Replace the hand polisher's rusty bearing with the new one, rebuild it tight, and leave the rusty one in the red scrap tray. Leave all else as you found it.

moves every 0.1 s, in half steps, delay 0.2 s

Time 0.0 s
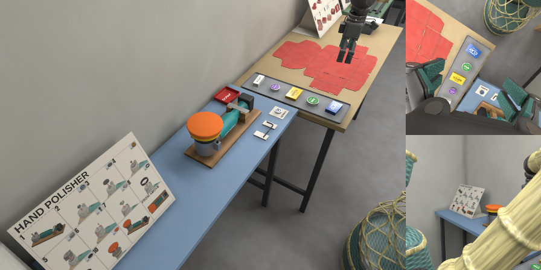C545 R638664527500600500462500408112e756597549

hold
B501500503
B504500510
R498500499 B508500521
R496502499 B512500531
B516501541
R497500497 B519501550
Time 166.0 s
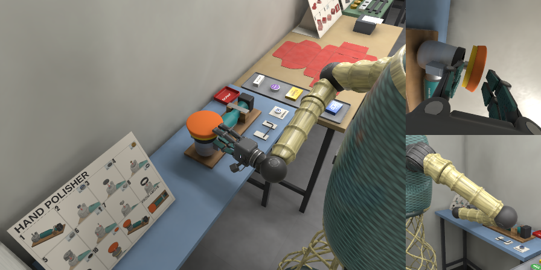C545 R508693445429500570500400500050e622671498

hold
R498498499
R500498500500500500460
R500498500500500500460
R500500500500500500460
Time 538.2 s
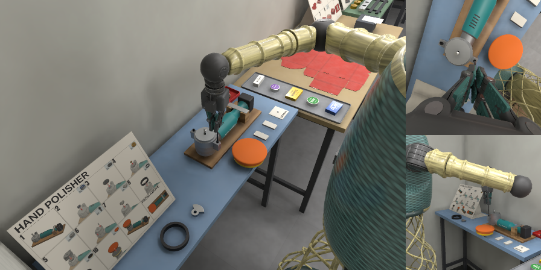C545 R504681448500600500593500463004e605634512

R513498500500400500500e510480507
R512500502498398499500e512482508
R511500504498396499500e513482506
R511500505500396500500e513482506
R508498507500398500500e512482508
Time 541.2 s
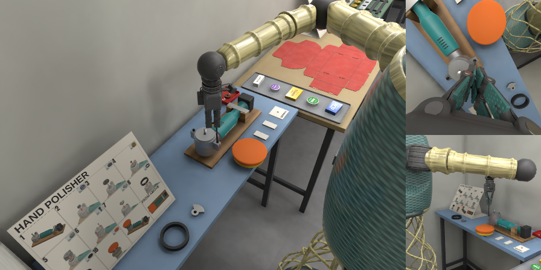C545 R502681451500600500506500400004e602614516

hold
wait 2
R503500499
R503502499
hold
R500504500
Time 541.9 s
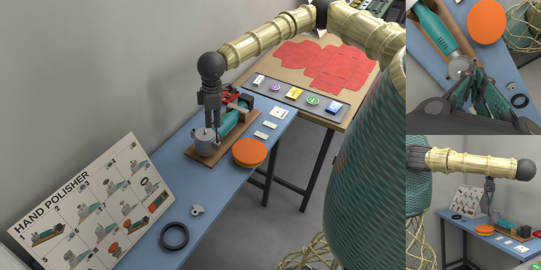C545 R502681451500600500506500400004e602614516

R500504500
R501506498
R501506498
hold
R500502500
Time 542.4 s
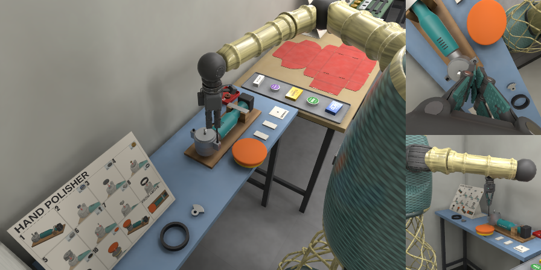C545 R502683451500600500506500400004e602614516

R501504498
hold
hold
R500504500500502500500
R499504502500518500500
R501502504500538500500
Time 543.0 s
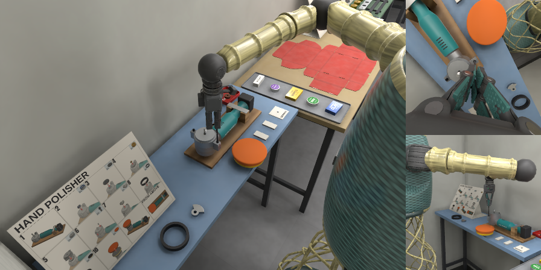C545 R502683451500600500506500400004e602614516

R502502507500560500500e510512501
R503502509500578500500e511516499
R505502510500588500500e513512500
R507502511500590500500e513510500
R508502507501588498500e512510502
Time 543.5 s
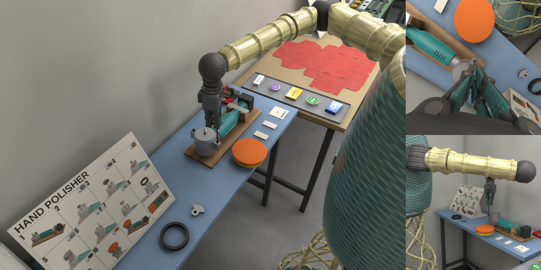C545 R502683452500600500465500406004e604616516

R509502505501588498500e510510501
R510502503498588499500e512510502
R511502504498588499500e513512500
R512502502501588498500e511512499
R511502499501588498500e509512499
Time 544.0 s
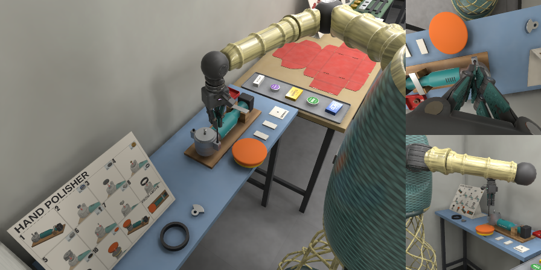C545 R504683454500600500407500463004e608618516

R511502497501586498500e508512500
R510502495500586500500e508512500
R510502495500588500500e507512498
R508502494500588500500e505512497
R507502492501588498500e503514499
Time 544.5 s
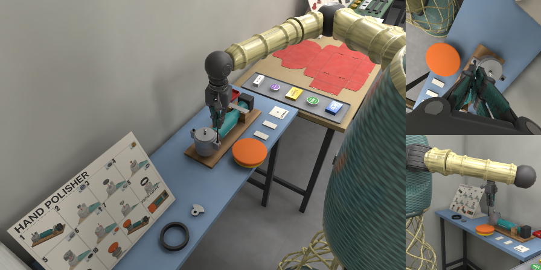C545 R507683454500600500410500543004e610622516

R505502489501588498500e499514497
R504502489500588500500e499514497
R504502489500588500500e499516496
R502502488500588500500e497518495
R500502487498588499500e495516494
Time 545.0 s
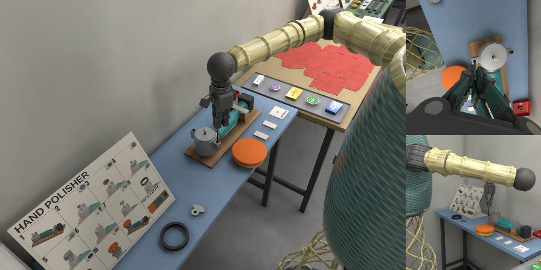C545 R509683452500600500470500596004e611625516

R497502489498586499500e493516496
R495502488500586500500e491516495
R495502490501588498500e489518495
R492502491501588498500e490518493
R492502493500588500500e490518493
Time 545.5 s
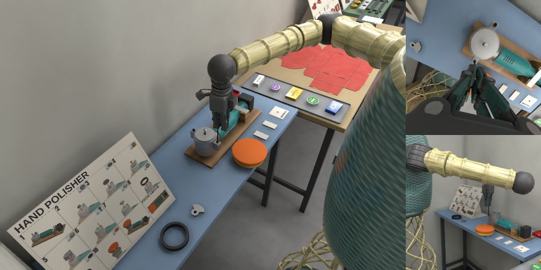C545 R509683449500600500549500587004e610629515

R489500495500588500500e489518495
R489502496500588500500e489520495
R488502498500588500500e490518493
R488502498500588500500e492518493
R489502501500584500500e494518494
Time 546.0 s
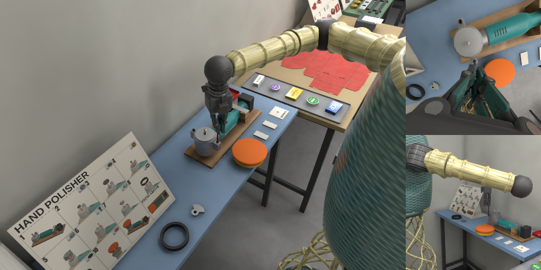C545 R507683447500600500597500522004e607634513

R491502501500568500500e495514494
R493502502500550500500e497510495
R496502501500528500500
hold
hold
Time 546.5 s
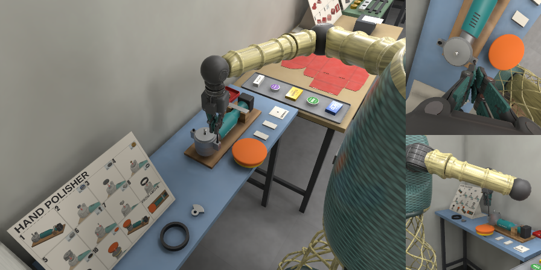C545 R504683448500600499590499456004e605638511

R500498500
R500494500
R500488500
R501486498502496501500
R503488497502478501500
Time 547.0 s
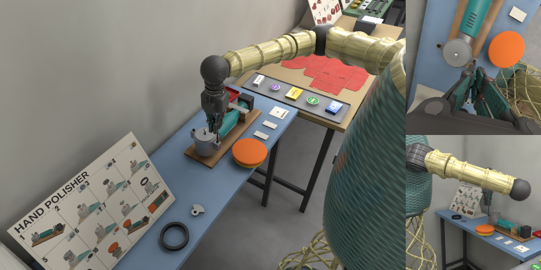C545 R504683448500600499588499452004e605638511

R505492497500454500500e501490503
R507494498500426500500e505488504
R511498497500406500500e508484507
R513498500500400500500e510480507
R512498502500398500500e512480508
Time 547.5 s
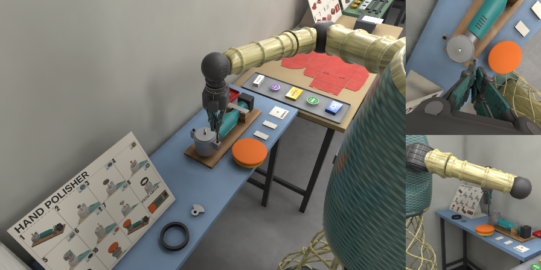C545 R505680447500600500599500483004e606635512

R511498505498398499500e512480508
R510500507498398499500e512482508
R508500509500398500500e512480508
R506500508500396500500e511480505
R503500509500398500500e509482505
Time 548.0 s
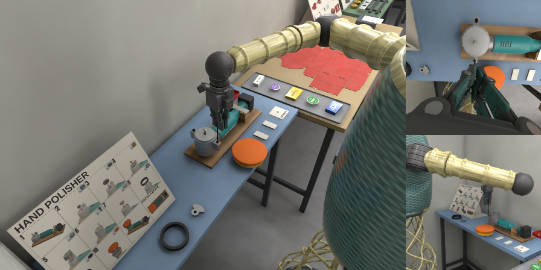C545 R508680448500600499571500571004e609630514

R501500511499400502500e509484505
R499500510499402502500e506486506
R498500512500402500500e503484503
R496498511500402500500e501486503
R493498510500402500500e499484502
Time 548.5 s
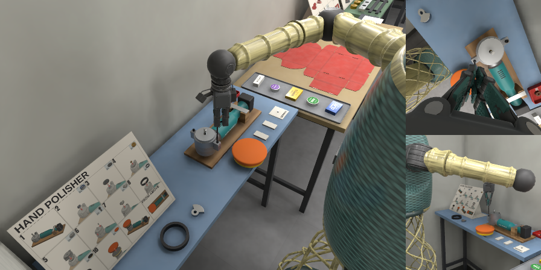C545 R509681451500600499484501599004e611625516

R494500506500402500500e497488503
R490498505500400500500e493486502
R491500503500398500500e491488501
R487498502500396500500e489486501
R485500500500396500500e487490500
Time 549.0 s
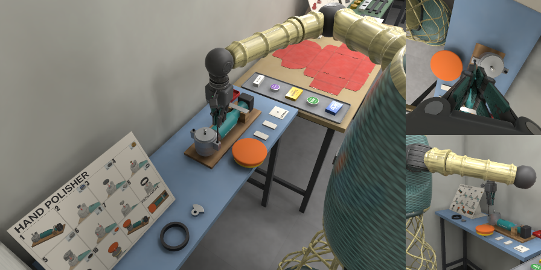C545 R507681454500600499412501547004e610622516

R486498498499398502500e487486500
R487500494499398502500e487488500
R488500492500396500500e485490500
R490498491502396501500e484490497
R492502487500396500500e486490498
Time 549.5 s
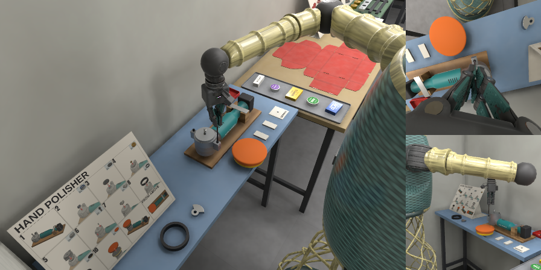C545 R504681454500600499411500454004e607618516

R494506486500394500500e486492498
R497506489500406500500e490494499
R499504491499428502500e496496501
R500504494499456502500e498498499
R499502497500482500500
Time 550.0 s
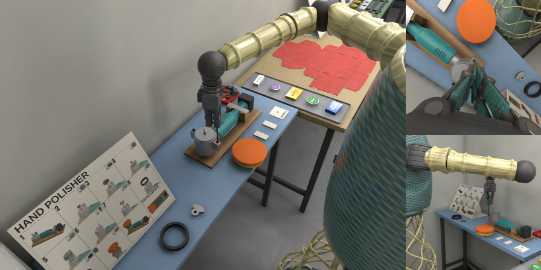C545 R502682451500600500486500401004e603616516

R498498499
hold
R501498498500500500500
hold
hold
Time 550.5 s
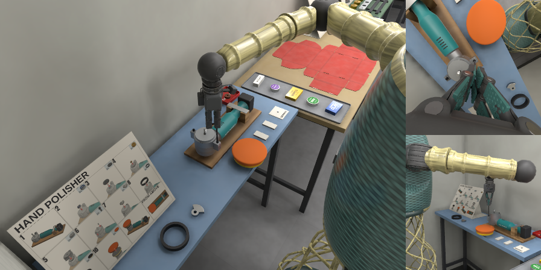C545 R502682450500600500506500400004e603615516

R500500500
R499500502
R499502502
R500502500
R501504498
R501504498
R501504498
